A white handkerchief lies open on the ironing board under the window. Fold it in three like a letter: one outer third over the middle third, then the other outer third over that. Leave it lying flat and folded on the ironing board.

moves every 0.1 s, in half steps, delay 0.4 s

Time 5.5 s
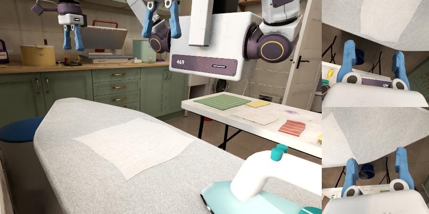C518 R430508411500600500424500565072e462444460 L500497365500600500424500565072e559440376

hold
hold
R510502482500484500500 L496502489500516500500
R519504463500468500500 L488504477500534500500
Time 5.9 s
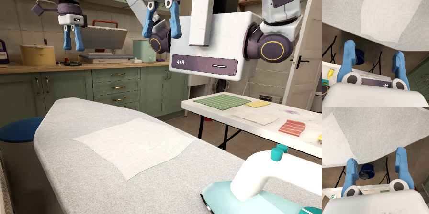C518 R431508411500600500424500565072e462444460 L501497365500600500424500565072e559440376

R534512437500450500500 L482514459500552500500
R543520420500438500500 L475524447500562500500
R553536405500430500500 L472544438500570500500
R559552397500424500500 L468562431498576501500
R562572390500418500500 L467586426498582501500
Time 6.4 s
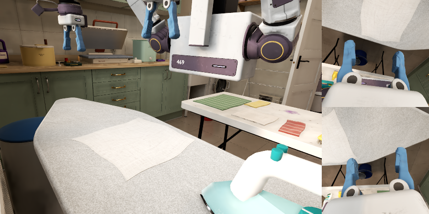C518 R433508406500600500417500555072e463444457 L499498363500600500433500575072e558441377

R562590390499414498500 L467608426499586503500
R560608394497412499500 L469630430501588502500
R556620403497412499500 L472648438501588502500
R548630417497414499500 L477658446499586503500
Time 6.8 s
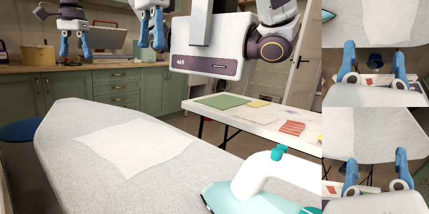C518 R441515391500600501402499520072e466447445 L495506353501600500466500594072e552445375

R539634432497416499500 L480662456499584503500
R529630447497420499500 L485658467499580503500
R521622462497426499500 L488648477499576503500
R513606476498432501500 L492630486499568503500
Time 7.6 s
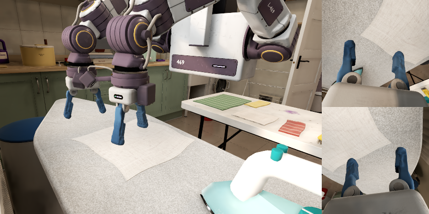C518 R454551369500600501422501438072e470467422 L488550338501600501551499586072e539466364

R500504500
hold
hold
hold
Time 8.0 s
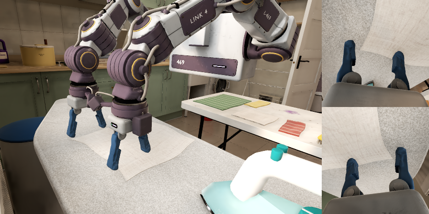C518 R454558368500600500434500425072e470471420 L488558338500600500566500575072e537471363

R500504500 L500504500
R503508501 L501510502
R503512501 L499514503499500498500
R503514501 L499514503
R503514501 L499514503
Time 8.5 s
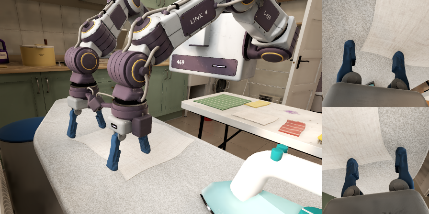C518 R454559368500600500434500425072e470471420 L488559338500600500566500575072e537471363

R503516501500502500500 L501514502
R503516501 L500516500
R502516499 L500516500
R500516500 L500516500
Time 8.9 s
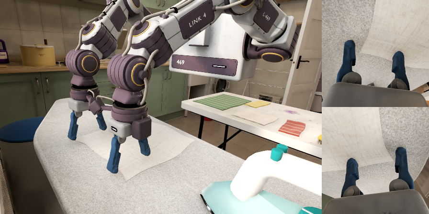C518 R455561368500600500434500425072e470472419 L488561338500600500566500575072e536473363

R500516500 L500516500
R500516500 L500516500
R500516500 L500516500
R500500500 L500500500
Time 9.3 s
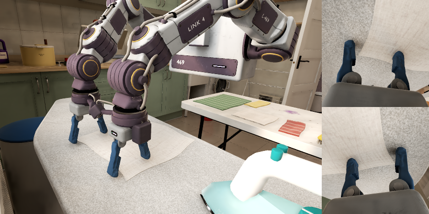C518 R455563368500600500434500425072e470473419 L488563338500600500566500575072e535474363

hold
hold
hold
hold
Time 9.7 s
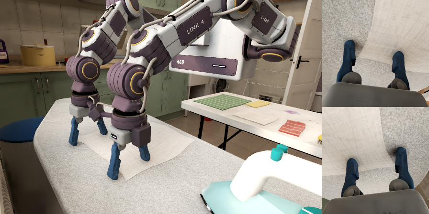C518 R455564368501600501434501425072e470474418 L488564338501600501566499575072e535475363

hold
R501502502500500500488 L501502502498500501488
R501502502500500500476 L504502502498500501476
R504502502
R504502502500500500464 L504502502500500500465
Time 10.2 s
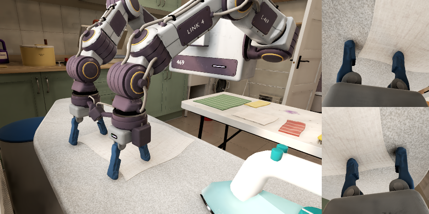C518 R455564368500600500434500425072e470474418 L488564338501600500566499575072e535475363

R503502501 L503504501
R500504500498500501463 L500504500498500501465
L500506500
R501506502498500501490 L500506500499500503490
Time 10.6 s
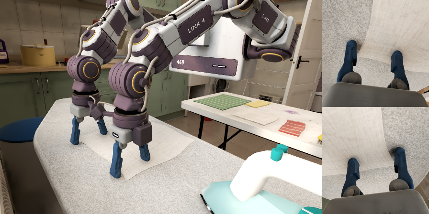C518 R456564369501600501434501425061e470473419 L488563339501600500566499575059e535474363

R500506500497500502490 L500506500499500503490
R500506500497500502490 L500506500499500503490
R500506500498500501490 L502506499498500501490
R502506503498500501490 L505508504498500501490
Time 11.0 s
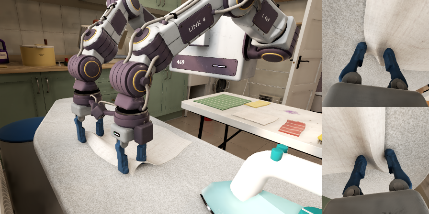C518 R456563369501600501434501425031e470473419 L489563339501600500566499575028e536473363

R501506502498500501490 L503506501498500501490
R499506498498500501492 L498506497498500501490
R500506500498500501492 L499506498498500501490
R499506498498500501492 L499506498498500501491
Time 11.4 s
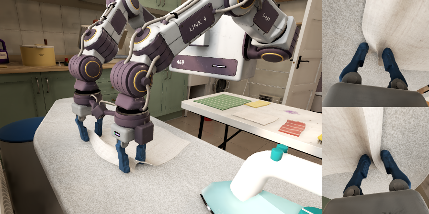C518 R456563370501600501434501425016e470472419 L489563340501600501566499575021e536473363

R496504498499500503495 L498506497498500501494
L498504497498500501495
hold
hold
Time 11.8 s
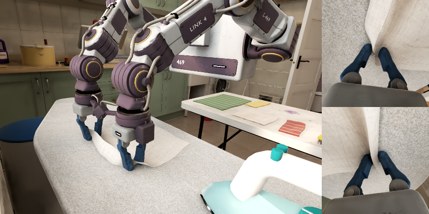C518 R457563370501600500434501425008e470472419 L489563340501600500566499575010e536473363

hold
R500494500487498510500 L502494499487500510500
R500486500475498520500 L502486499477502521500
R501478502465498531500 L503480501466502530500
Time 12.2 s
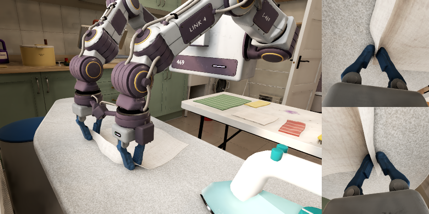C518 R456564370500600500434500425003e470472419 L489564339500600500566500575003e536473363

R504474502461500533500 L502476503462500534500
R505474504460500534500 L503476505460500534500
R507478508460500534500 L505478509460500534500
R508480509461500535500 L509480511460500534500
R510484513461500535500 L512482512461500535500
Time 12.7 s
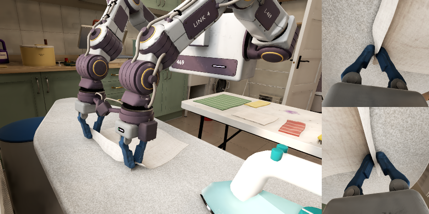C518 R456562370490599488435484426003e470466422 L489562339490599489566515574002e539466364

R512486512461500535500 L512486512461500535500e496484524
R512488512460500534500 L512488512461500535500e491498517
R510490513460500534500e533508478 L509490511460500534500e485512509
R510492513460500534500e527524472 L511492510460500534500e477526505
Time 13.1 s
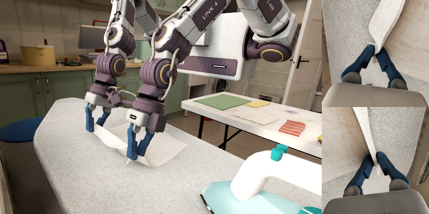C518 R457558371472591468440458432003e474460425 L490558341473591468560542568002e540459369

R509494511461500535500e522542463 L509494511460500534500e469540503
R511496510461500533537e521556457 L507496512461502533537e463554504
R509496506472498524500e516548465 L503496510472502524500e468546505
R507498503483498515500e510532478 L501498506483502515500e479530504
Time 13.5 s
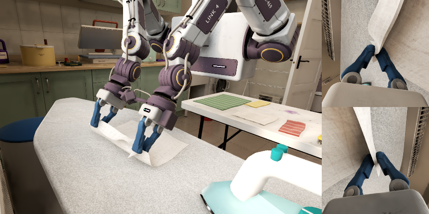C518 R459556373457576451450435443003e479460422 L492557342457576451550565557002e539460371

hold
hold
hold
hold
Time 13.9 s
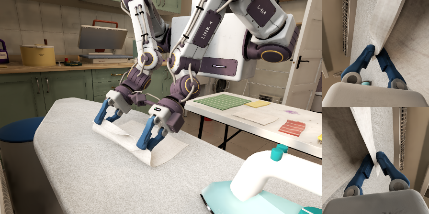C518 R460556374446558439461419457008e481467417 L493556344446558439539581543005e534466371

hold
hold
hold
hold
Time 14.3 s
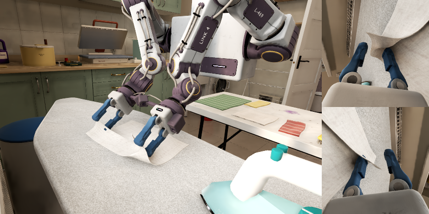C518 R460556374445556437463417458040e481468416 L493556344445556438537583542038e534467371

hold
R506496506 L507496508e502500496
R513494513501502497500e493496504 L514494515502500499500e506496494
R522494524512502488500e479478520 L523494526513498490500e523478484
R528496530523502479500 L528494530524498481500
R532496534534500470500 L531496535533500473500
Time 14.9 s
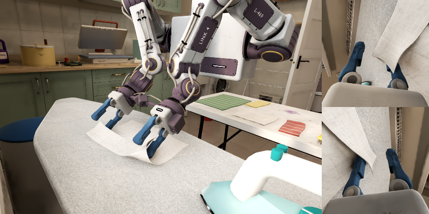C518 R460556374445556438463417458040e481468416 L493556344445556438537583542039e534467371

R536496537539500467500 L535496539537500468500
R540498539540498466500 L538498543540502466500
R542500542539498465508 L540500546541502464508
R542502542539498465500 L541502548542502465500
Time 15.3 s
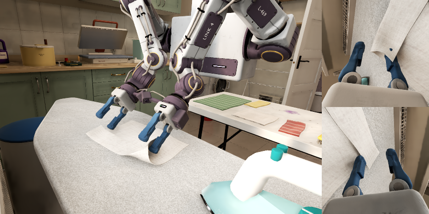C518 R464555379449565443456424452040e478463420 L497555348450565442543576549039e538463368

R542504542541500464516 L541504548542502465516
R542506542541500464500 L541506545542500465500
R542508542541500464519 L540508543541500464510
R540510539541500464500 L538508540541500464500
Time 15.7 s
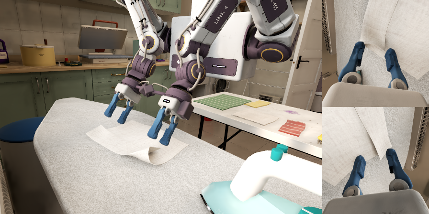C518 R470555385463583458445444438040e472457428 L503555355464583458555556562046e546456364

R538510536541500464511 L536510537542500465512
R533512531541498464500 L534512533542500465500
R530514526538498466500 L528514527539500467500
R520510518527500475500 L519510519529502475500
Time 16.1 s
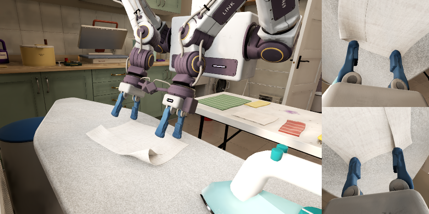C518 R476556391480595477437470429064e468455432 L509556361480595477563530572064e552455361

R511506510517500485500
L505502504
hold
hold
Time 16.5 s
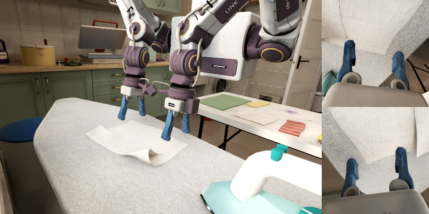C518 R481558395497600497434496425072e465458433 L514558366497600497566504575072e553457358

hold
R501510502 L501510497
R503520501 L501520497500498500500
R503528501e493522485 L500528496
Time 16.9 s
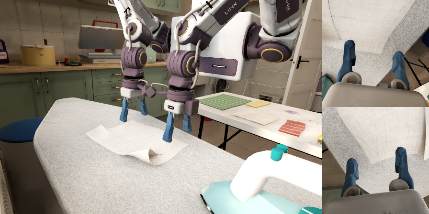C518 R482558396500600500434500425072e464458432 L515558366500600500566500575072e553457357

R502530499e493524485 L501530497
R500526500 L499526498
R499522498498500501488 L500520500500500500488
R499514498 L499512498
R499508498500500500476 L498508497500500500476
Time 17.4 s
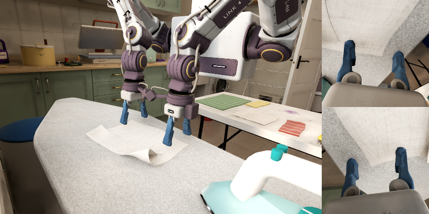C518 R482561396500600500434500425072e464461431 L515561366500600500566500575072e551460356

R499504498 L498504497
R500504500502500499468 L500504500499500498469
R502506503
R503506505502500499490 L506506506501500497490
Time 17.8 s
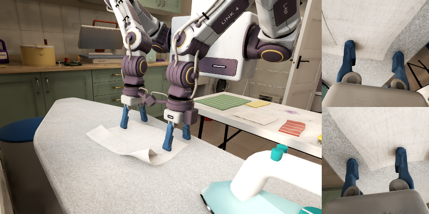C518 R482564395500600499434499425068e464463429 L514564365500600500566500575067e550461356

R503508505503500498490 L505506504503500498490
R504508507503500498490 L505508504503500498490
R503508505503500498490 L504508502503500498490
R502508503503500498490 L500508500502500499490
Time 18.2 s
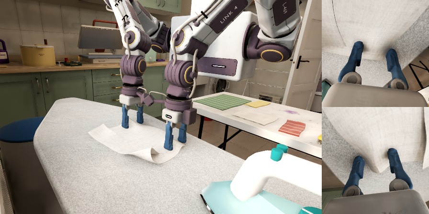C518 R481563394499600499434498425037e464463429 L513563364499600498566502576037e550461356

R502508503503500498490 L501508502502500499490
R504508507503500498490 L506508506502500496490
R503508505502500499490 L505508504502500496490
R504508507503500498490 L506506506502500496490
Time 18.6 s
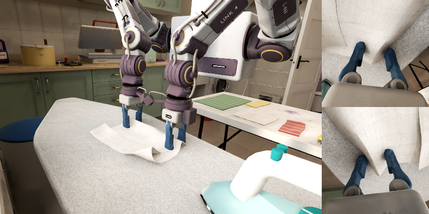C518 R480563394499600499434498425028e464463429 L513563364499600499565502576032e550461356

R505508509503500498490 L507506508503500498490
R505506509503500498491 L507506508502500499491
R504506507502500499494 L506506506502500499494
R504506507501500497495
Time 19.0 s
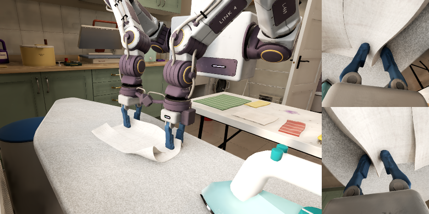C518 R480563393499600499434498425019e464463429 L513563363500600499566501576018e550461356

R504506507501500497495 L504504502502500499495
hold
R502504503
hold
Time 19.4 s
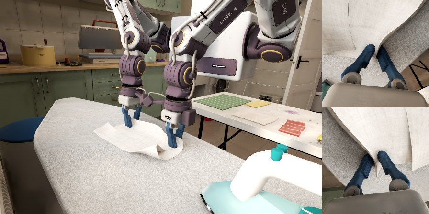C518 R480564394499600499434499425005e464463429 L513564364500600499566501576003e550462356

hold
R502490503507498496500 L502490503506502494500
R501478502512498493500 L501476502511502491500
R495464496516498488500 L495464496516502488500
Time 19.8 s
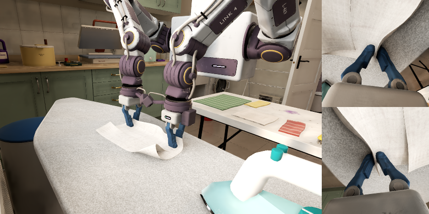C518 R480564394500600499434499425003e463463429 L513564364500600500566500575002e550462356

R487458487520500486500 L487458487518500484500
R482462478520500483500 L482462478520500483500
R477468474520500483500 L477468474520500483500
R474480469520500483500 L474478469520500483500
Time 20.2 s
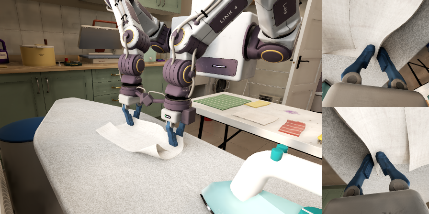C518 R481561394503600504434505425003e464462430 L513561364503600504566495575002e551461356

R469488465520500483500 L470488466518500484500
R469502465518500484500 L469502465518500484500
R470512466517500485500 L470512466517500485500
R475520471513500487500 L475520471513500487500
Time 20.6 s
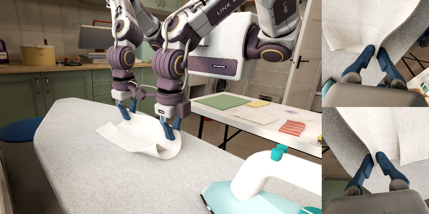C518 R477556391512598514435518426003e465462429 L510556361512598514565481574002e549461357

R478522476510500489500 L478524476511500491500
R484520482 L484520482
R488516488502500499511 L487516487503500498511
R490512487494500506500 L488510488493500504500
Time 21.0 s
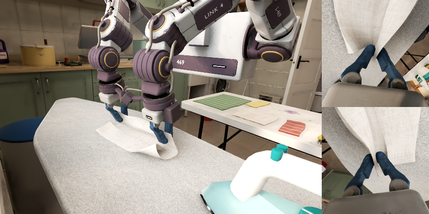C518 R473557386520595524437531428003e467468423 L506557355520595523563469571002e543467358

R490510487487500513525 L490510487486500511526
R487508487477500521500 L489508486476500519500
R487508487471500525529 L489508486472500527530e527476486
R487506487465500531500 L487506487465500531500e531472486
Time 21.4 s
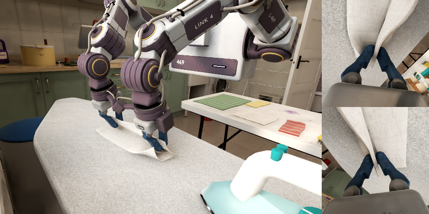C518 R471559383522594526438534429006e468472421 L503559353522594526562466570005e540472359

R489502486461500533526 L488502488462500534527
R491498489460500534500e488470526 L489500490460500534500
R495496491460500534522e491472524 L493496492461500535523
R496492493460500534500 L494492494461500535500
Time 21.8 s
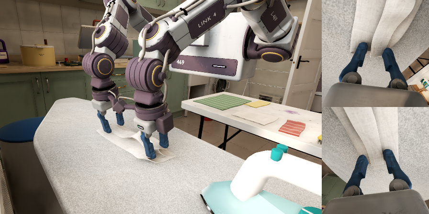C518 R468561381510599513435517426039e467469423 L502561351511599513565483574038e543468358

R497490495461500535511 L495490496461500535510
R497488495461500535500 L495488496461500535500
R495486496463500532500 L496486498463500532500
R492486491472500524500 L493486492472500524500
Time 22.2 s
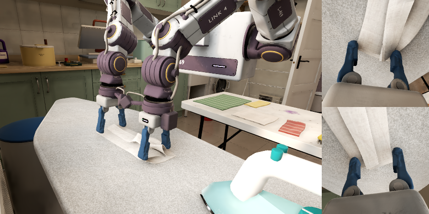C518 R467561380492599492435489425069e465464427 L500561349493599492566511575070e547464357

R487486487 L487486487
R484484482 L483482480
R481480476 L481480476
R477480474 L478480476
